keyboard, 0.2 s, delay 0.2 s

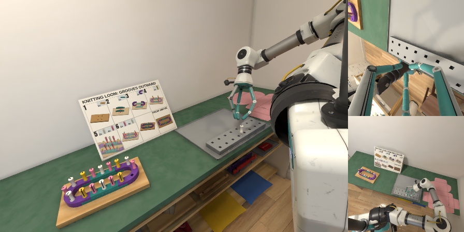R 260 360 657, -25 82 -51, 88 41 23, 22, tips 0 -19 199, 14 8 199, -15 9 199. Base. Camera 1271, -5 44 90, 99 11 0

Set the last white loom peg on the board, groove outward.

> d4 f2 s4 i10 l4 z5
